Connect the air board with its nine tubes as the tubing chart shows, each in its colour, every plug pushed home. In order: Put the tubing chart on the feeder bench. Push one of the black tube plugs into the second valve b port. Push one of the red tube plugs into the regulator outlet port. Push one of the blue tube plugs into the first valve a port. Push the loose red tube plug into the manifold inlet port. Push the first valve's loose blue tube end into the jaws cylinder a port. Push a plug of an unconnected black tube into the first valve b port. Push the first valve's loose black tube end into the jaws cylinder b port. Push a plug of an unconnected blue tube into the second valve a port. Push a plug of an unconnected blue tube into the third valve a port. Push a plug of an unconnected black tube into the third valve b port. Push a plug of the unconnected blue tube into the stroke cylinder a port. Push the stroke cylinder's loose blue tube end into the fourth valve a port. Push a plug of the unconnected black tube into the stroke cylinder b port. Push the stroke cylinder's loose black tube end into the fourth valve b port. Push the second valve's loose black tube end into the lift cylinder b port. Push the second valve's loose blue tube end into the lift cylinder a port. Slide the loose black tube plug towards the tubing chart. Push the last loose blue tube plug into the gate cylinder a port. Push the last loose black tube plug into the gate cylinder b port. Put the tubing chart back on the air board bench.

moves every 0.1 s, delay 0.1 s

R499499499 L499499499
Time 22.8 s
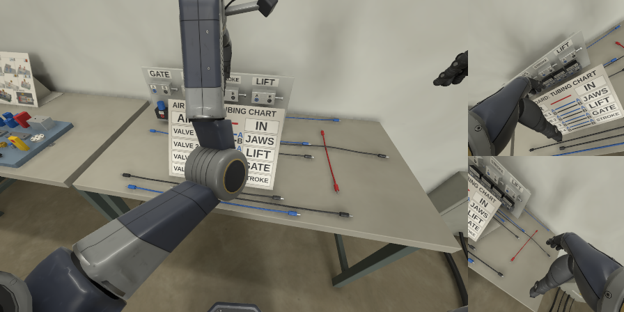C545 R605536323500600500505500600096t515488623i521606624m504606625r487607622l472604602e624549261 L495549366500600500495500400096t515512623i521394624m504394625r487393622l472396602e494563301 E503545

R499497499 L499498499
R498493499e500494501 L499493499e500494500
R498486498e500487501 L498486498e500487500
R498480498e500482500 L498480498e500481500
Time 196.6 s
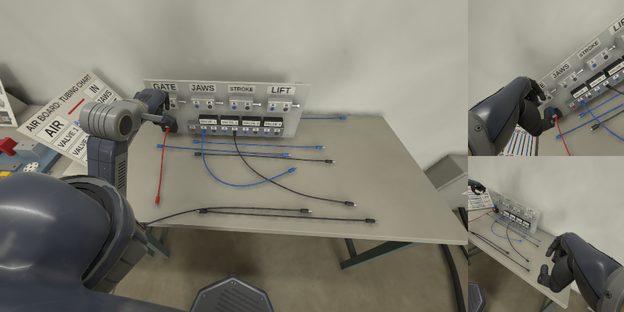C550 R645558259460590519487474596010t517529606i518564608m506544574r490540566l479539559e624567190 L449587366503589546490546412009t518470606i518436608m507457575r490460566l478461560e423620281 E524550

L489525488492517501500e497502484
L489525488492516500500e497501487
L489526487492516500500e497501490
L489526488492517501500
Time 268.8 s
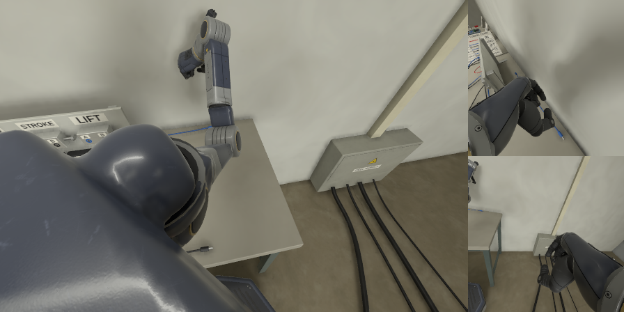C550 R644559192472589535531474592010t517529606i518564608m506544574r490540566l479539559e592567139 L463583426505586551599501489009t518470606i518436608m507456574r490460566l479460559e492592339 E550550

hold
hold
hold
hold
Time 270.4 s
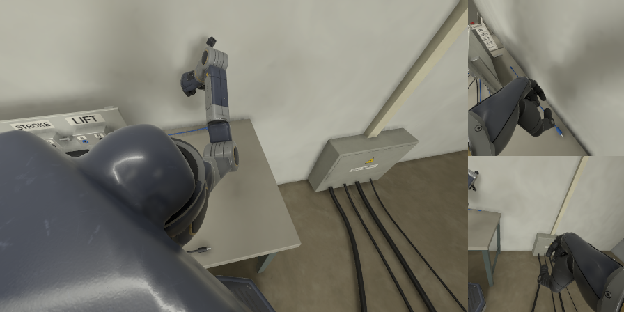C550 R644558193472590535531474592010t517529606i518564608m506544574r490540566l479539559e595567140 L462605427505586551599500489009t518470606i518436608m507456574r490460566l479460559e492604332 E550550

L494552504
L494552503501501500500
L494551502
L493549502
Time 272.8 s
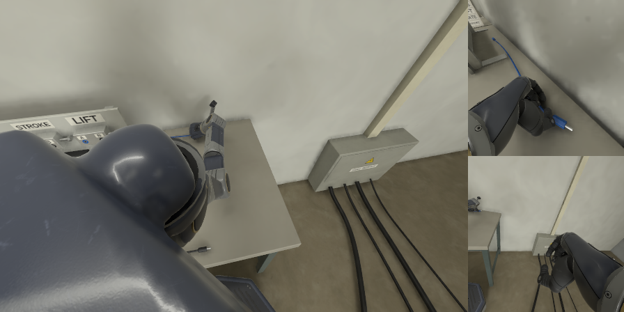C550 R645559193472590535531474592010t517529606i518564608m506544574r490540566l479539559e595567140 L459663427507585552599499488009t519470606i518436608m507456574r490460566l479460559e486617319 E550550

L500480499499509501500t499501501
L500490499498515501500t501500500
L499495498498518502500t502499500
L500496498499518502500t502499499
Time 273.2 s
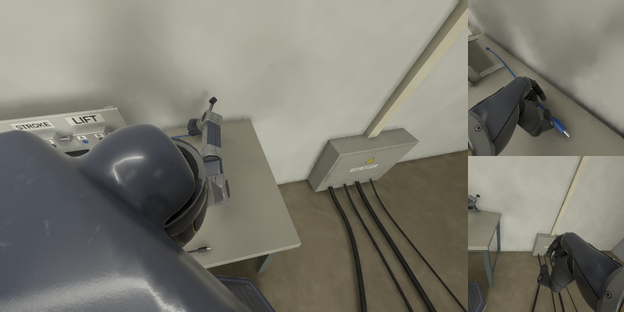C550 R644558193472590535531474592010t517529606i518564608m506544574r490540566l479539559e595567140 L459656425513587547596501472010t516471607i518436608m507456574r490460566l479460559e486620315 E550550

L501497498499518501500
L500497498499518501500
L501497499498518502500
L500497499498518502500
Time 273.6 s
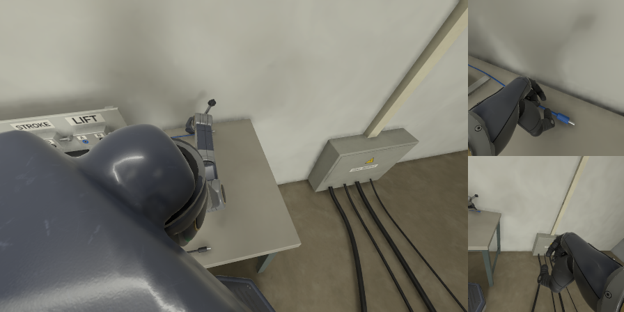C550 R645558193472590535531474592010t517529606i518564608m506544574r490540566l479539559e595567140 L460655424523588541584502446009t518470606i518436608m507456574r490460566l479460559e483622312 E550550

L500497499499519501500
L501498498499519501500
L501498498498518502500
L501497499498518502500
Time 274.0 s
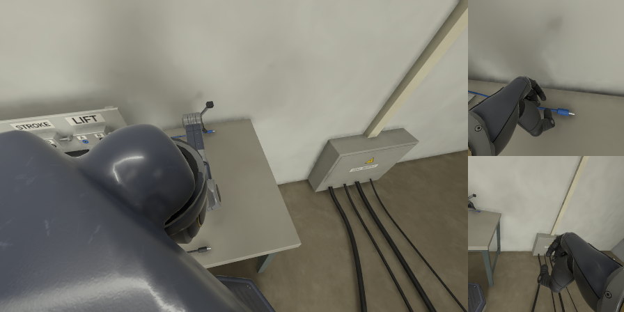C550 R645558193472590535531474592010t517529606i518564608m506544574r490540566l479539559e595567140 L462654424531590532568503427009t518470606i518436608m507456574r490460566l479460559e479623312 E550550

L501497499498518502500
L501497499499518502500
L501498499499518501500
L500498499498518501500
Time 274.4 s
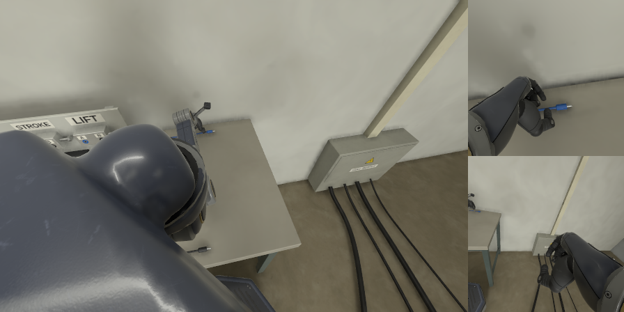C550 R645558193472590535531474592010t517529606i518564608m506544574r490540566l479539559e595567140 L463653423535592519542502409009t518470606i518436608m507456574r490460566l479460559e475621314 E550550

L500496499498518502500
L501496498499518502500
L502498498499515501500
L501498499499510501500
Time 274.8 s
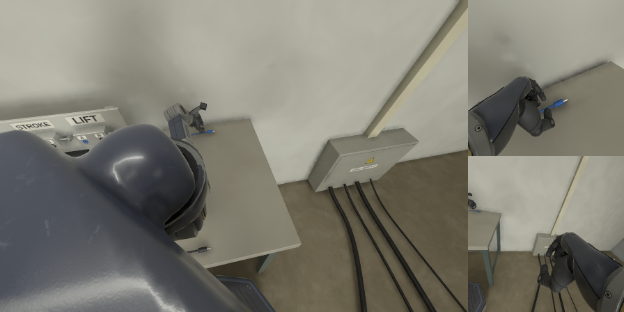C550 R645558193472590535531474592010t517529606i518564608m506544574r490540566l479539559e595567140 L464652422536593507516501401009t518470606i518436608m507456574r490460566l479460559e471618319 E550550

L500499499499505500500
hold
hold
L499499500500500500500
L500501501t500502500i500498499
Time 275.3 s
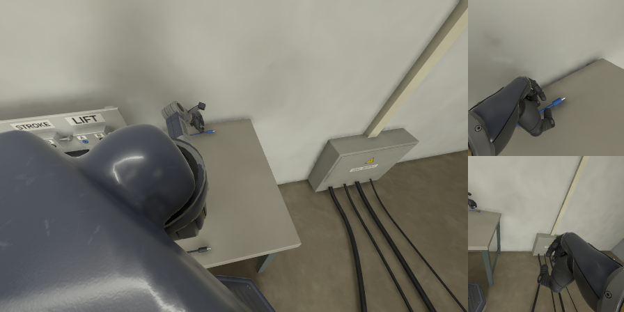C550 R645558193472590535531474592010t517529606i518564608m506544574r490540566l479539559e595567140 L464652422536593503509500400009t518470606i518436608m507456574r490460566l479460559e469616321 E550550

L504508504500497500500
L507515508500494500500i500498500
L508519509500494501500
L508519508501495501500
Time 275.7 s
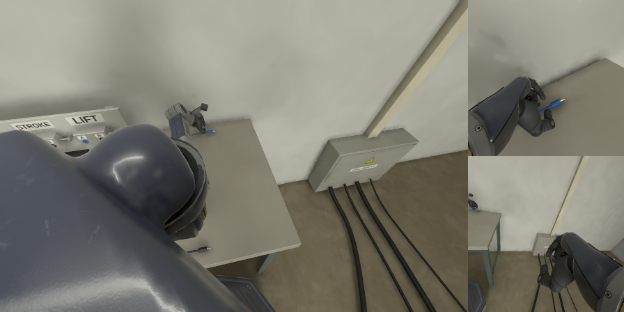C550 R645558193472590535531474592010t517529606i518564608m506544574r490540566l479539559e595567140 L466655424536593504514499401012t518472606i518434607m507456574r490460566l479460559e470616322 E550550

L506516504501497500500
L504512501
L503510500
L503509500
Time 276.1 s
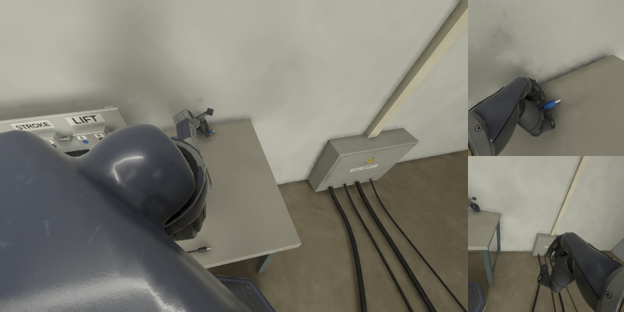C550 R645558193472590535531474592010t517529606i518564608m506544574r490540566l479539559e595567140 L468662426535593506518500402012t518472606i518433608m507456574r490460566l479460559e472616321 E550550

L502506500
hold
hold
hold
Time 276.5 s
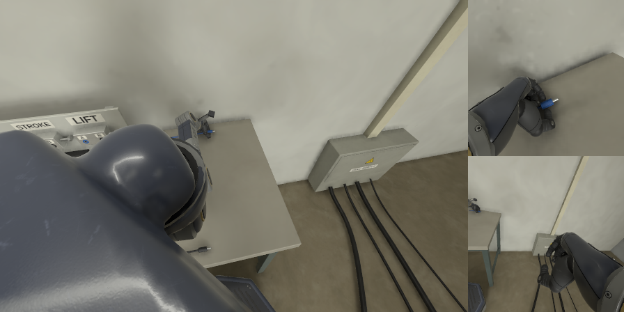C550 R645558193472590535531474592010t517529606i518564608m506544574r490540566l479539559e595567140 L470665427535593507518501402012t518472606i518434608m507456574r490460566l479460559e472616322 E550550

Lt500495501i500505500
hold
hold
Li501505500
Li501505500
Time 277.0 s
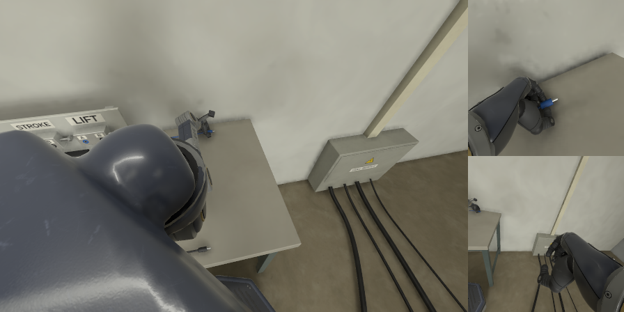C550 R645559193472590535531474592010t517529606i518564608m506544574r490540566l479539559e595567140 L470665427535593507518500402006t518468606i518438608m507456574r490460566l479460559e472616322 E550550

Lt500499500i501505500
Lt500498498i501503498
Lt501489494i502510493m500500498r500500498l500500498
L500496499500500498500t502481489i504517488m500500497r500500497
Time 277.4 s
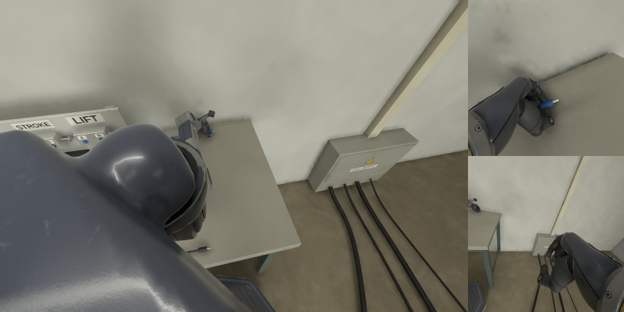C550 R645558193472590535531474592010t517529606i518564608m506544574r490540566l479539559e595567140 L470665427535593507518501402004t518468606i519441608m507456574r490460566l479460559e472616322 E550550

L501486499501500494500t502480489i503518488l500500497
L506474500502501492500t502483492i503516491m500500497r500500497
L516466501501502492500t501488495i502512494m500500497r500500497l501499498
L524460503501502493500t500492497i501509496m500500497l501499498
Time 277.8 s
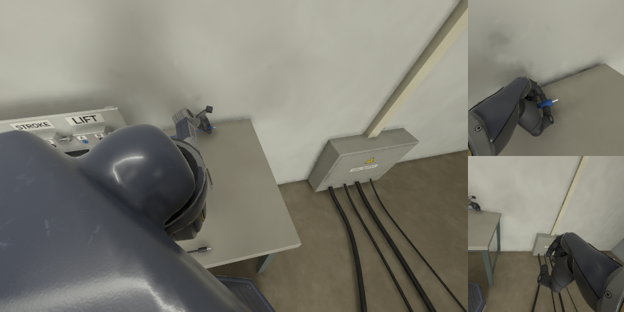C550 R645558193472590535531474592010t517529606i518564608m506544574r490540566l479539559e595567140 L473657427543590508517500402001t518465605i519442607m507456570r491460562l479460556e473616321 E550550

L528458505501503494500m500500497r500500497l500499498
L528458506501503493500t501491496i500510495m500500497l500500498
L527456505501502493500m500500497r500500497l500500498
L524454503501501493500m500500497l500500498
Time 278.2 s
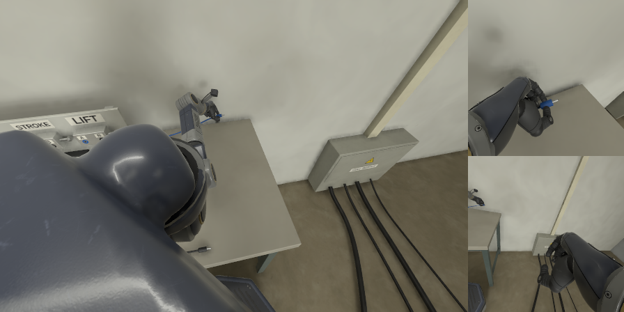C550 R645558193472590535531474592010t517529606i518564608m506544574r490540566l479539559e595567140 L485638429553585508514500401002t517466606i518442608m507456566r491460559l479459554e475614324 E550550

L521453501501501493500m500500497r499499498l500499498e503492509
L517452500502499492500m500499498
L515451499502498492500
L513450498502497491500r500498499
